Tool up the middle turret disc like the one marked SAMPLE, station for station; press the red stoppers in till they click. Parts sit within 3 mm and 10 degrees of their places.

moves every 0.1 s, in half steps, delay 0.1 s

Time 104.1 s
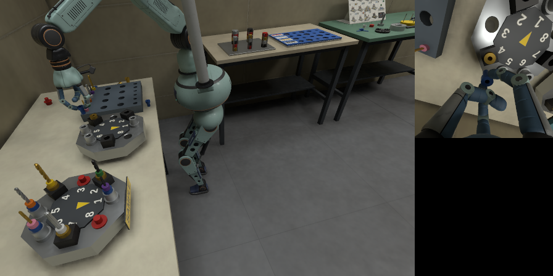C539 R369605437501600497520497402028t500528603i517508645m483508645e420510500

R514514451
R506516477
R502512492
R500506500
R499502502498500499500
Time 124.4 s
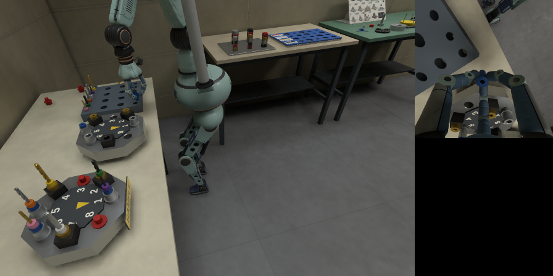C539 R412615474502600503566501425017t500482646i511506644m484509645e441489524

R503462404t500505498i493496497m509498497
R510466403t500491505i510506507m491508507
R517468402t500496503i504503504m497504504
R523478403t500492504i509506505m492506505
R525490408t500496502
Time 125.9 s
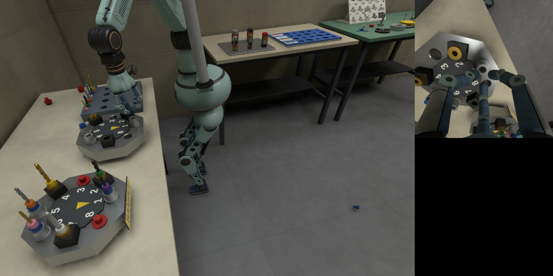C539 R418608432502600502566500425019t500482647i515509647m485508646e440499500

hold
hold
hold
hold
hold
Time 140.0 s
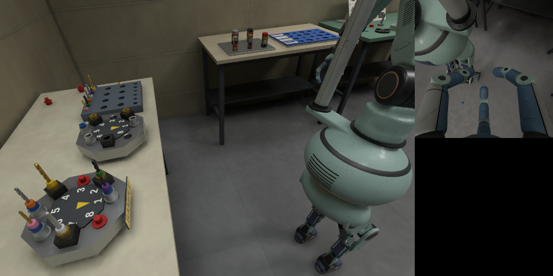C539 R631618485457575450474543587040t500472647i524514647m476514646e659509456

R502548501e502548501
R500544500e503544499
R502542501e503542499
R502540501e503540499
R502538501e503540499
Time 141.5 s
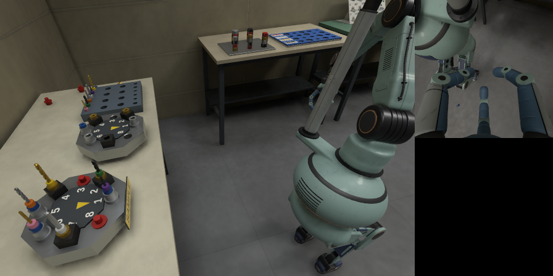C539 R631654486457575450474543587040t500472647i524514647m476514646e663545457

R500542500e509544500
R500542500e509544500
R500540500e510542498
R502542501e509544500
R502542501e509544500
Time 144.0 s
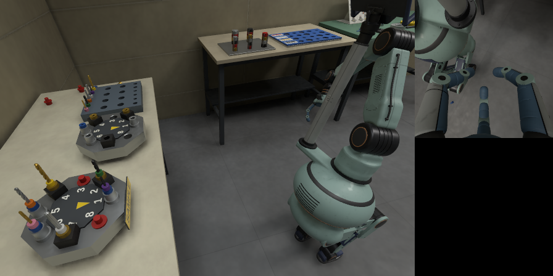C539 R639683500457575450474543587040t500472647i524514647m476514646e675573471

hold
hold
Rt500508500i502501500m498501500
hold
Rt500515494
Rt500517491
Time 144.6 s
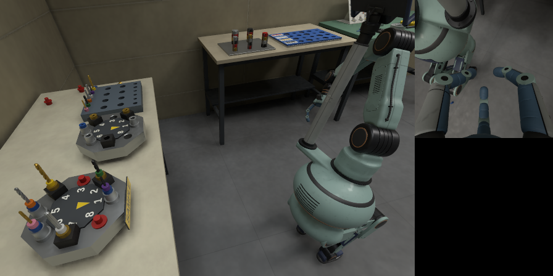C539 R638683499457575450474542587038t500478647i525514647m475515646e675573470

Rt500517491
Rt500516489
Rt500514489
Rt500513489
Rt500511491
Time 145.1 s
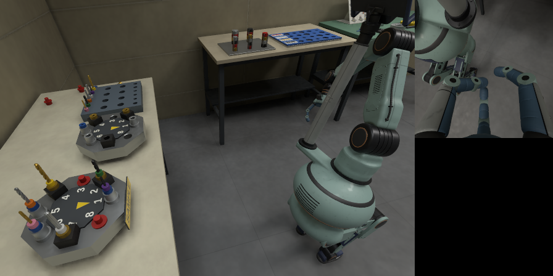C539 R638683499457575450474542587025t500502633i526515647m474515646e675573470

Rt500509493
Rt500509489
Rt500510490
R502500501t500510490
R515502511500498500500t500508490
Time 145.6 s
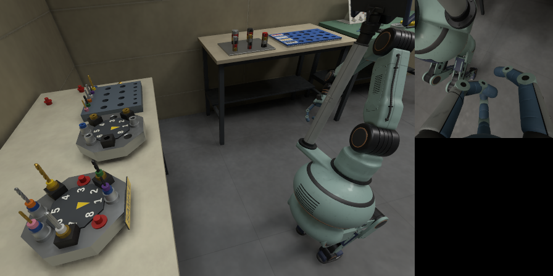C539 R638683499457575450474542587036t500518618i526515647m474515646e675573470

R531506523501496498500t500505493
R549512532503492497500
R564518538504490495500t500501496
R578522541504486495500
R585528540505482494500t500501497
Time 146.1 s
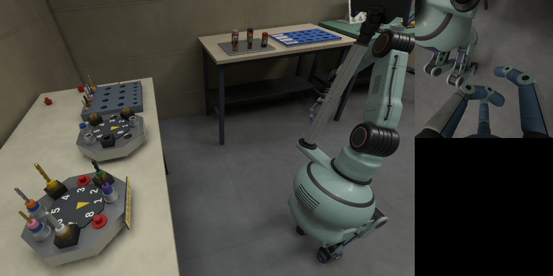C539 R649685506461577449470541586042t500526608i526515647m474515646e678576474

R590534533508482493500t500501497
R593538528508480493500t500501497
R593542519509478491500t500500497
R591546513509476491500t500500497
R590548506509476491500
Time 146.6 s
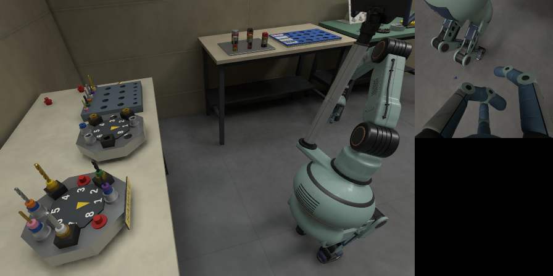C539 R674694514474582448457538582042t500528603i526515647m474515646e684585481

R589550499510474489500
R589556493510474489500
R586556489510474489500t500501501
R582558485511472490500t500501502
R580562480511472490500
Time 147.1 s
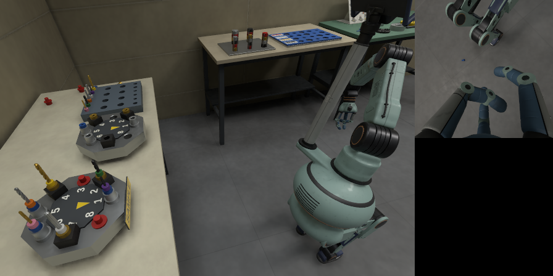C539 R696707513490586451444536574042t500528600i526515647m474515646e691592483

R577564476511472490500
R574564473512472488500
R572568467510472487500
R571568467510472489500
R568570463510474492500
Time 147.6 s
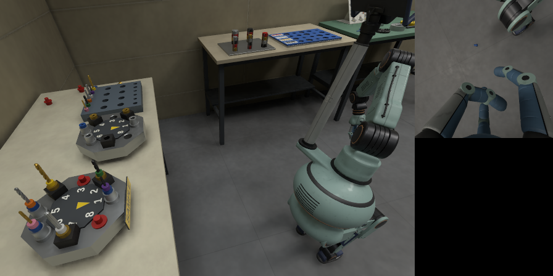C539 R720726506512591460429536560043t500529603i526515647m474515646e699598483

R562572461511474490500
R559574459510476489500
R558576456509476491500
R557578454509476491500
R552580454509478491500
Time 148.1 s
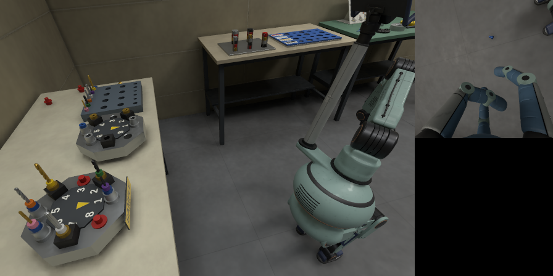C539 R738746496527592472419537545043t500529602i526515647m474515646e710608481

R546580453508480493500
R542582451507482494500
R539584450507484494500
R536586451507486494500
R532588451506490496500
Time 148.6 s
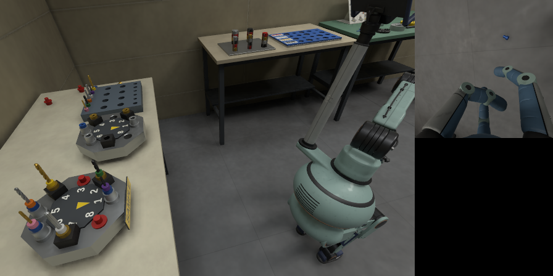C539 R751768483536592483415540533043t500529602i526515647m474515646e722625477

R526588453
R521590450
R518592451
R512594450
R507594452
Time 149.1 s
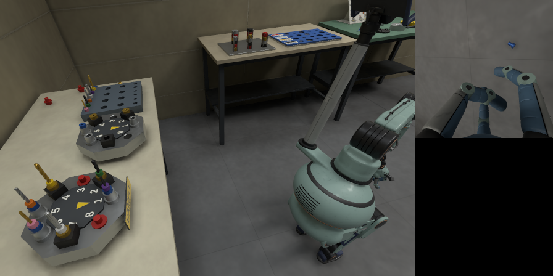C539 R759792470538591486414540530043t500529602i526515647m474515646e731648470

R501594456
R494596455
R486596458
R480594462
R476588467
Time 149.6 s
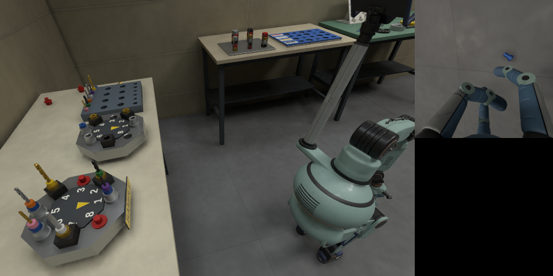C539 R758818458538591486414540531043t500529603i526515647m474515646e732673462

R475576473
R476558480
R480544486
R486528491
R493516497
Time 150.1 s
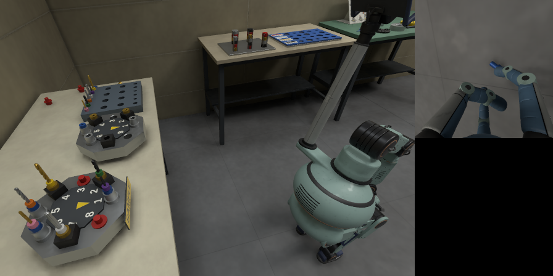C539 R752836451538591486414540531043t500529602i526515647m474515646e726692456

R496508498
hold
hold
R500512496499494497500
R498524490497492497500
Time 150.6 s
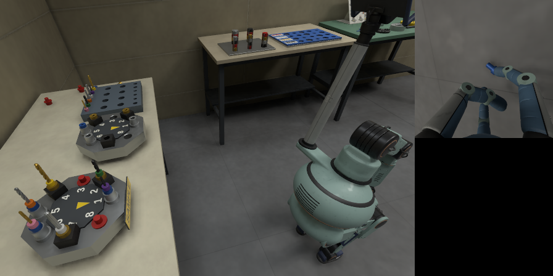C539 R751839450538591487414540531043t500529602i526515647m474515646e725694455

R497532492499494497500
R501536498
R500538500
R500538500
R500532500
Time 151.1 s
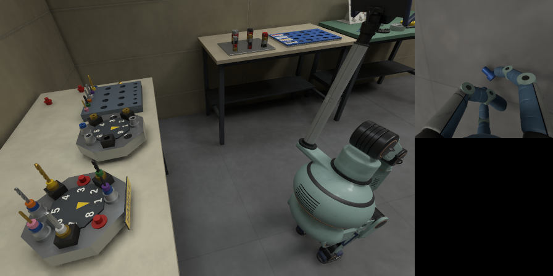C539 R751847449540591488413542526043t500529603i526515647m474515646e720703452

R500522500
R500512500
R500504500
hold
hold
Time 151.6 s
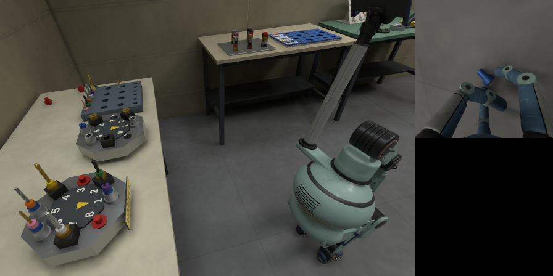C539 R751852449540591488413542526043t500529602i526515647m474515646e716709450

R502504501500502500500
R503510503500504500500
R501510503
R500508500
hold
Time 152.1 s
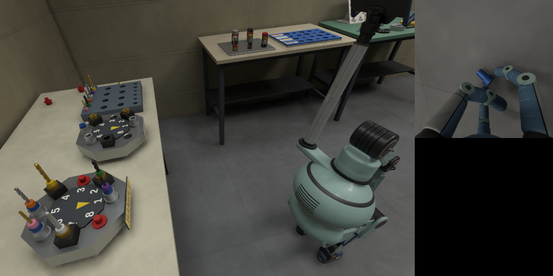C539 R751854449540591487414542528043t500529602i526515647m474515646e714711449

R500502500
Ri501501501m500500501
Ri501502501
Ri490496501m509495501
Ri491497502m508496502
Ri491498502m509497502
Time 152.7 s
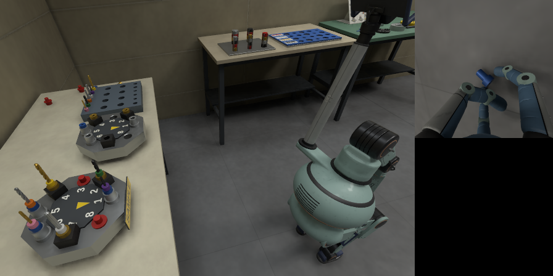C539 R751854449540591487414542528042t500529602i526514647m474514647e714711449

Ri490498500m509496499
Ri487497498m511495497
Ri485496496m511495495
Ri484496493m510496494
Ri487499494m508499495
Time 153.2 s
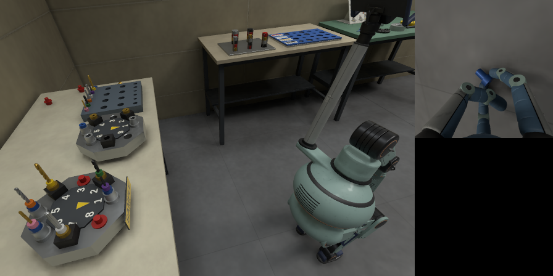C539 R751854449540591487414542528029t500529603i517509649m483508648e714711449

Ri491502495m507503496
Ri495504496m509505495
Ri497505497m511506495
Ri498502496m513504495
Ri496499497m512500497
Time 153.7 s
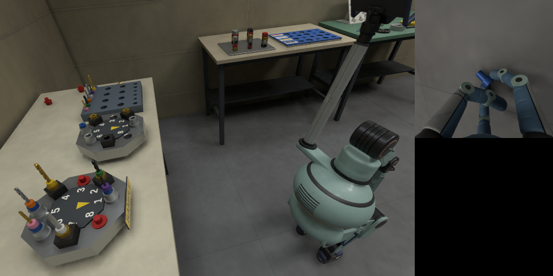C539 R751854449540591487414542528031t500529602i517512646m483512646e713712449

Ri494496497m511494498
R500496500
R500494500
R500492500
R500488500
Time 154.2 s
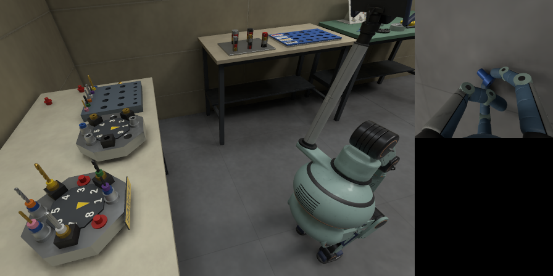C539 R751854449540591487414542528030t500529602i521511646m487511646e714711449

R502484501
R500482500
R500478500
R500478500
hold
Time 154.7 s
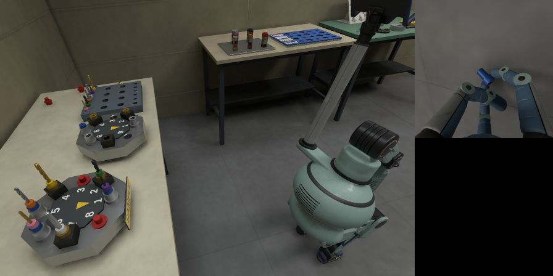C539 R751849449540591487414542528030t500529602i521511646m487510646e718706451

R500496500
hold
hold
R504490502
R509476504
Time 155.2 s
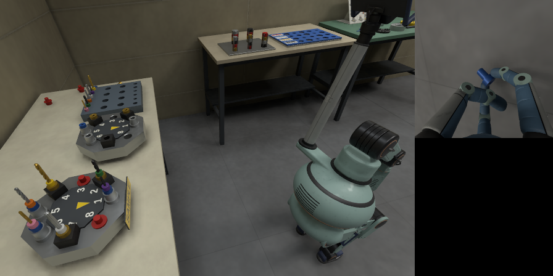C539 R751848449540591487414542528030t500529603i521511646m487510646e719704452

R515462507
R516450508
R521434512
R521422516
R524414520499504502500
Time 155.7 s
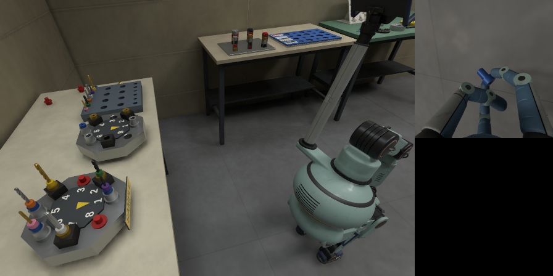C539 R755836451540591487414542528030t500529602i521511646m487510646e726692455

R523406522501506503500
R521402525503508503500
R519402526503510503500
R518402528502512505500
R512402530504512506500
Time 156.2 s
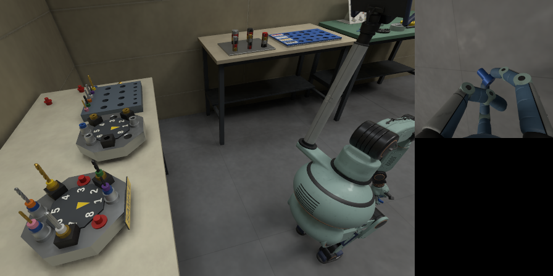C539 R761811458538592487415540534029t500529602i521510646m487510646e734666462

R512400532504514506500
R510404531504516506500
R506404534506516507500
R504404535506516507500
R504402535506516507500
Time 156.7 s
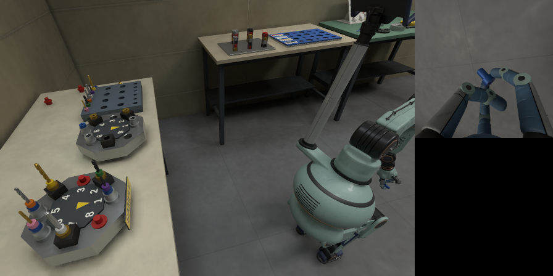C539 R764784466532594486418534546029t500529603i521510646m487510646e734639465

R500404533506516507500
R499404535506516507500
R497404536505518509500
R495402535505518509500
R492402536507518508500
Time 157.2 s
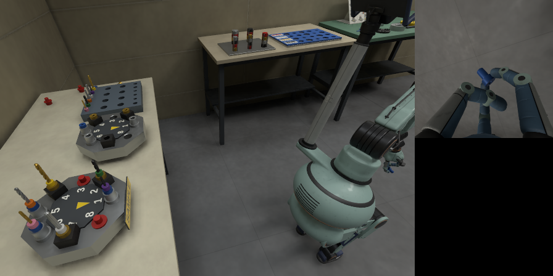C539 R764758476524596487425527560029t500529602i521510646m487510646e728614465

R491402538507518508500
R489404537505518509500
R488406536505518509500
R486404535507518508500
R484402534507518508500
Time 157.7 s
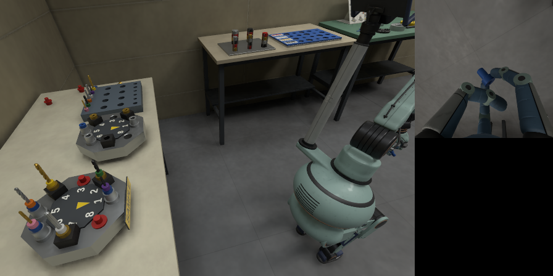C539 R761731485516598489434519573029t500529602i521510646m487510646e719595461

R484404534505518509500
R482404534505518509500
R480404533507516508500
R479404532506516507500
R477402531506516507500
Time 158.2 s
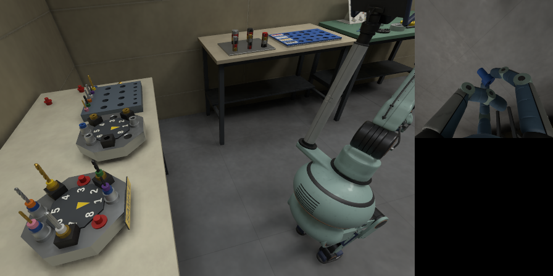C539 R756705494509599494446510584029t500529602i521510646m487510646e708580455

R476404528506514507500
R475406526504512506500
R473406525504512506500
R469406523504512506500
R468404521505510504500
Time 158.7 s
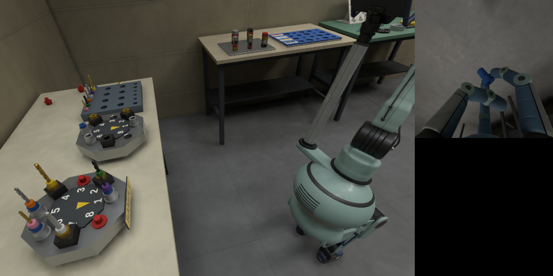C539 R748679502503600497457504590029t500529603i521510646m487510646e698569448

R467408518503508503500
R466414515503506503500
R470424512
R476442509
R482460505499502502500
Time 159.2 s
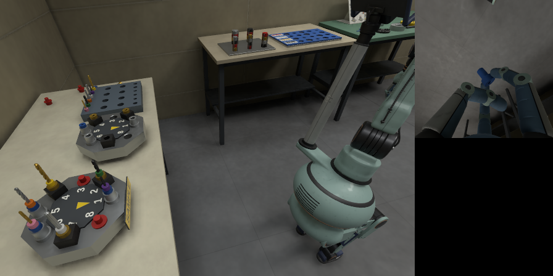C539 R739655507501600500463500593029t500529602i521510646m487510646e689562441

R492478503
hold
R500500500
hold
hold
R500496500
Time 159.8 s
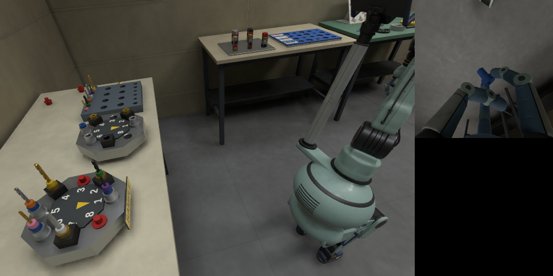C539 R737649507500600500464500593029t500529602i521510646m487510646e687562440

R500490500e500492500
R500480500e498484499
R500470500e496476498
R498462499e494470499
R498452499e494464499
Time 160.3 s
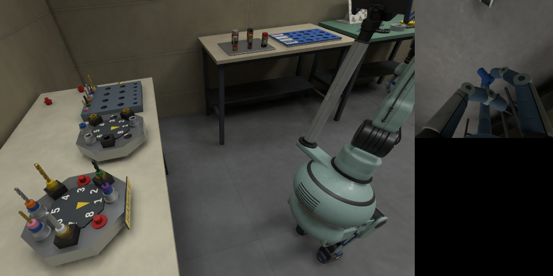C539 R737646507500600500464500593029t500529603i521510646m487510646e687558440

R498446499e492460498
R500450500e493460501
R500454500e494458504
R500456500e494456504
R500456500e494456504
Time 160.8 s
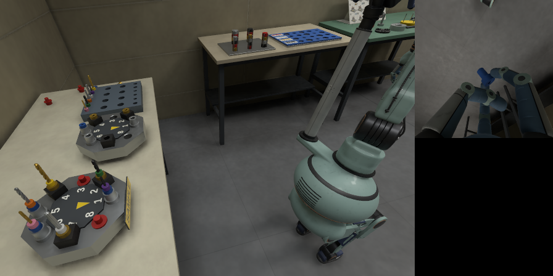C539 R737632507500600500464500593029t500529603i521510646m487510646e685548440

R500456500e494456504
R500458500e494456504
R502456501e494456504
R502460501e497458503
R500460500e497458503
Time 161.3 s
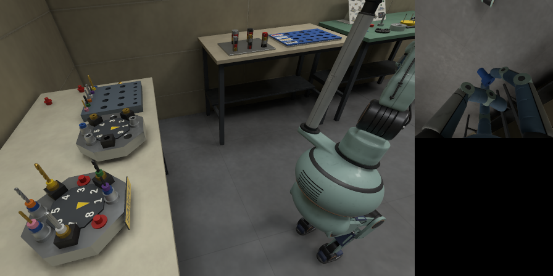C539 R737619507500600500464500593029t500529602i521510646m487510646e684536441

R500460500e497458503
R502460501e497460503
R502460501e497460501
R500458500e497460501
R500460500e497460501
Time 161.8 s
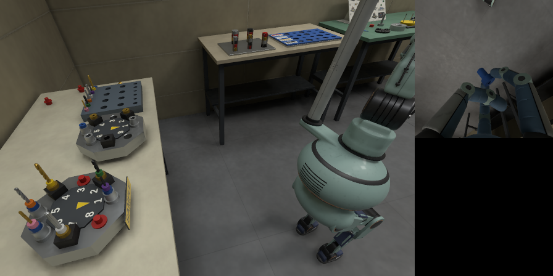C539 R737609507500600500464500593029t500529602i521510646m487510646e683525442

R502460501e499460502
R502458501e499458502
R500454500e498458499
R500456500e498458499
R502458501e500458500
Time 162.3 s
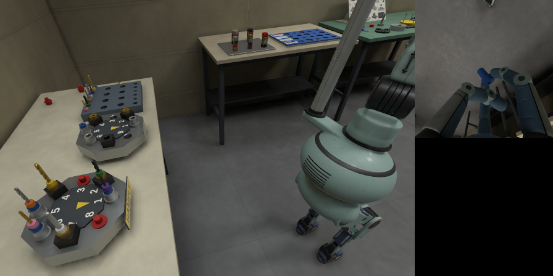C539 R737597507500600500464500593029t500529603i521510646m487510646e683514442

R502458501e499456502
R500458500e500454500
R500456500e500452500
R500458500e499452502
R500462500e501452503
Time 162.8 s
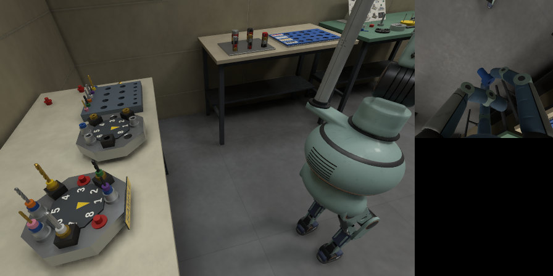C539 R737585507500600500464500593029t500529602i521510646m487510646e683502442

R500470500e503452503
R500482500e503462503
R500492500e501480503
R498498499
hold
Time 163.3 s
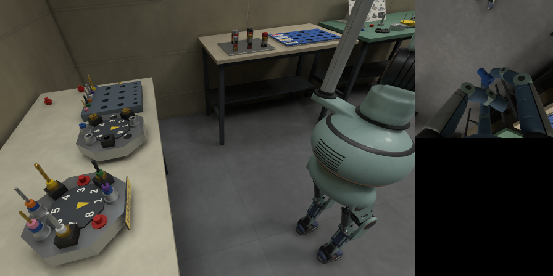C539 R738579507500600500464500593029t500529602i521510646m487510646e683491443

hold
hold
hold
B500500501
B500502505
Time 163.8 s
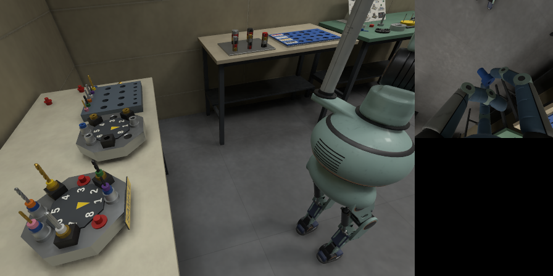C539 R737579507500600500464500593029t500529602i521510646m487510646e683491443

B501504511
R499498502 B502507519
B503509526
B503512533
B504514539
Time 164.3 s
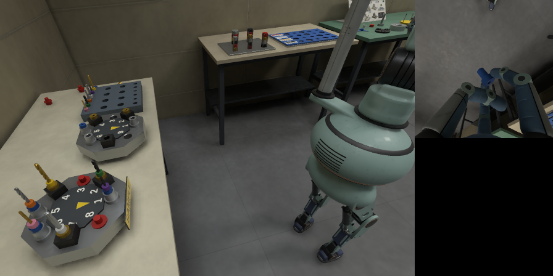C539 R733579513500600500460500592029t500529603i521510646m487510646e681491447

B504517545
B504519550
B505521556
B505522561
B506524566
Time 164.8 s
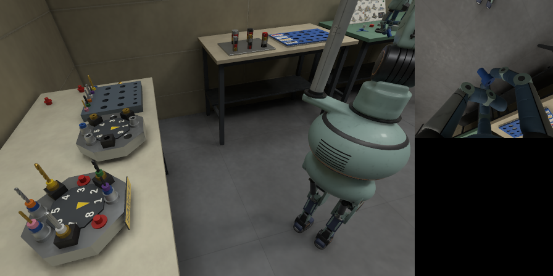C539 R712579535500600500444500583029t500529602i520510646m487510646e674491460

B506526571
B506527574
B506528577
B506529578
B506530581
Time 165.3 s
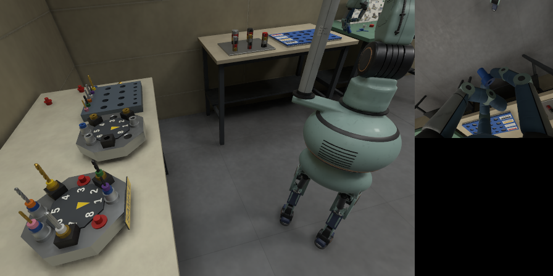C539 R675579560500600500424500565029t500529602i520510646m487510646e658491477

B506531584
B507531585
B507532586
B507531584
B506531584
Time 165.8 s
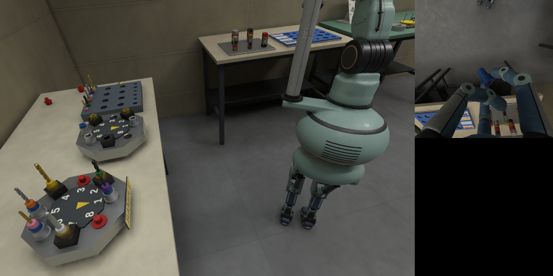C539 R625579574500600500407500538029t500529603i520510646m487510646e635491491

B506531583
B506530581
B506528578
B506527575
B506526571
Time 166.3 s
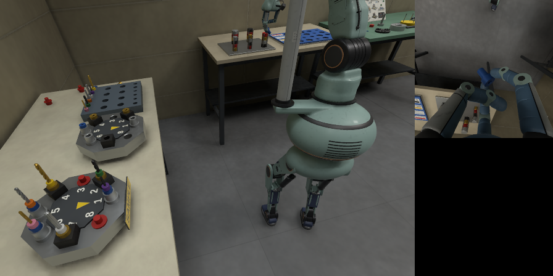C539 R579579574500600500401500511029t500529602i520510646m487510646e609491497

B506525567
B505523563
B505522559
B505519552
B504517547
